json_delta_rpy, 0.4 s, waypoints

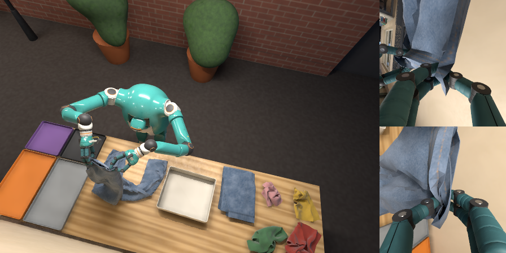R 574 -82 1353, 77 28 -57, 60 -1 80, 2, tips 0 -11 145, 12 8 147, -12 8 148. L 575 57 1357, 67 -71 -21, 70 70 -15, 0, tips 0 7 144, 12 -8 146, -12 -5 146. Base. Camera 836 486 2483, -48 -6 -87, -23 97 5

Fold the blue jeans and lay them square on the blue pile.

{"right": {"position": {"x": 0.4, "y": -1.7, "z": 7.6}, "rotation": {"roll": -1.1, "pitch": -1.6, "yaw": -0.1}, "grip": 0.00, "thumb": {"thumb_x": 0.0, "thumb_y": 25.8, "thumb_z": -14.3}, "index": {"index_x": 0.0, "index_y": -21.7, "index_z": -12.0}, "middle": {"middle_x": 0.0, "middle_y": -23.0, "middle_z": -12.3}}, "left": {"position": {"x": -0.4, "y": -0.1, "z": 1.9}, "rotation": {"roll": -2.1, "pitch": 0.7, "yaw": 0.7}, "thumb": {"thumb_x": 0.0, "thumb_y": -22.1, "thumb_z": -13.0}, "index": {"index_x": 0.0, "index_y": 17.9, "index_z": -9.1}, "middle": {"middle_x": 0.0, "middle_y": 19.0, "middle_z": -10.4}}}
